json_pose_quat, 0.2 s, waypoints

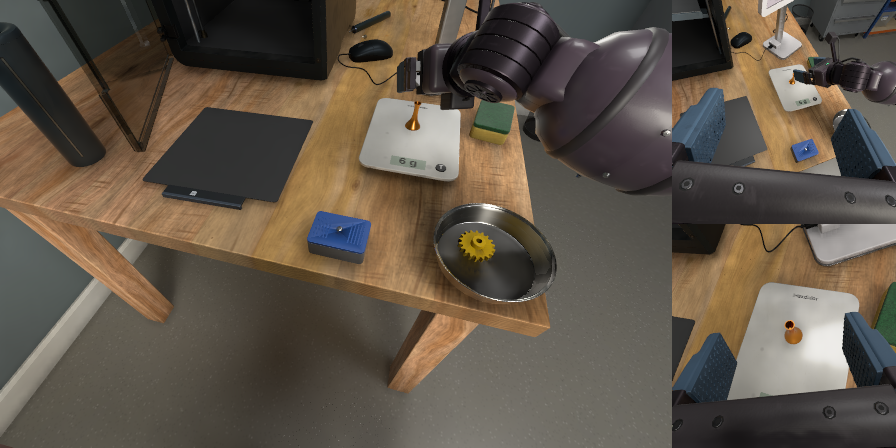R 835 -8 139, 78 30 -54, 36 -93 -1, 94. L 550 235 427, 85 -38 -35, -42 -91 -3, 94. Camera 346 19 375, 59 16 -79, 26 -97 0
{"right": {"position": [0.835, -0.008, 0.139], "rotation": [0.090, -0.864, -0.159, -0.469], "gripper": 0.094}, "left": {"position": [0.550, 0.235, 0.427], "rotation": [0.109, 0.801, -0.185, 0.558], "gripper": 0.094}}

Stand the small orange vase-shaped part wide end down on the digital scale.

{"right": {"position": [0.809, -0.018, 0.162], "rotation": [0.090, -0.865, -0.159, -0.467]}}
